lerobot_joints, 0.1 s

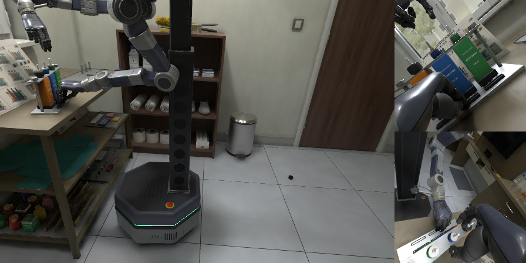R joints 6 90 -83 48 121 -97 -85, 498 11 1018, -3 -6 -100, -66 75 -2, 47, tips 15 16 125, 24 78 125, 6 78 125, -10 40 66, -21 39 60. L joints 29 -28 -44 98 -86 -15 70, 438 51 790, 58 -2 -82, -82 2 -58, 0, tips 11 -48 121, 21 -47 125, 4 -53 127, -12 -47 121, -28 -49 110. Torso joints 576. Base. Camera -144 1173 1199, -5 -89 -45, -100 3 5
{"right_j1.pos": 6.5, "right_j2.pos": 90.3, "right_j3.pos": -82.6, "right_j4.pos": 47.8, "right_j5.pos": 121.2, "right_j6.pos": -97.5, "right_j7.pos": -85.1, "right_grip.pos": 49, "right_thumb_x.pos": 14.7, "right_thumb_y.pos": 15.9, "right_thumb_z.pos": 124.6, "right_index_x.pos": 23.6, "right_index_y.pos": 78.0, "right_index_z.pos": 125.2, "right_middle_x.pos": 6.2, "right_middle_y.pos": 77.6, "right_middle_z.pos": 125.0, "right_ring_x.pos": -9.6, "right_ring_y.pos": 39.9, "right_ring_z.pos": 65.7, "right_little_x.pos": -21.3, "right_little_y.pos": 39.1, "right_little_z.pos": 59.8, "left_j1.pos": 28.7, "left_j2.pos": -28.2, "left_j3.pos": -43.9, "left_j4.pos": 98.2, "left_j5.pos": -85.7, "left_j6.pos": -14.8, "left_j7.pos": 70.2, "left_grip.pos": 0, "left_thumb_x.pos": 11.5, "left_thumb_y.pos": -48.3, "left_thumb_z.pos": 121.5, "left_index_x.pos": 21.0, "left_index_y.pos": -47.4, "left_index_z.pos": 124.7, "left_middle_x.pos": 3.7, "left_middle_y.pos": -53.0, "left_middle_z.pos": 127.1, "left_ring_x.pos": -12.3, "left_ring_y.pos": -46.7, "left_ring_z.pos": 120.7, "left_little_x.pos": -28.0, "left_little_y.pos": -49.3, "left_little_z.pos": 109.5, "t1.pos": 576.4, "forward.pos": 0.0, "left.pos": 0.0, "turn_left.pos": 0.0}

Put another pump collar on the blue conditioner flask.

{"right_j1.pos": 14.4, "right_j2.pos": 88.0, "right_j3.pos": -77.9, "right_j4.pos": 56.4, "right_j5.pos": 116.0, "right_j6.pos": -96.3, "right_j7.pos": -73.0, "right_grip.pos": 49, "right_thumb_x.pos": 14.8, "right_thumb_y.pos": 15.8, "right_thumb_z.pos": 124.6, "right_index_x.pos": 23.5, "right_index_y.pos": 77.3, "right_index_z.pos": 125.1, "right_middle_x.pos": 6.1, "right_middle_y.pos": 77.7, "right_middle_z.pos": 125.0, "right_ring_x.pos": -9.7, "right_ring_y.pos": 39.9, "right_ring_z.pos": 65.8, "right_little_x.pos": -21.0, "right_little_y.pos": 39.1, "right_little_z.pos": 60.1, "left_j1.pos": 28.7, "left_j2.pos": -28.0, "left_j3.pos": -43.8, "left_j4.pos": 97.5, "left_j5.pos": -86.5, "left_j6.pos": -14.9, "left_j7.pos": 71.2, "left_grip.pos": 0, "left_thumb_x.pos": 15.5, "left_thumb_y.pos": -47.1, "left_thumb_z.pos": 122.3, "left_index_x.pos": 20.9, "left_index_y.pos": -43.4, "left_index_z.pos": 123.7, "left_middle_x.pos": 4.0, "left_middle_y.pos": -46.9, "left_middle_z.pos": 124.2, "left_ring_x.pos": -12.3, "left_ring_y.pos": -46.8, "left_ring_z.pos": 120.7, "left_little_x.pos": -28.0, "left_little_y.pos": -49.2, "left_little_z.pos": 109.5, "t1.pos": 577.6, "forward.pos": 0.0, "left.pos": 0.0, "turn_left.pos": 0.0}
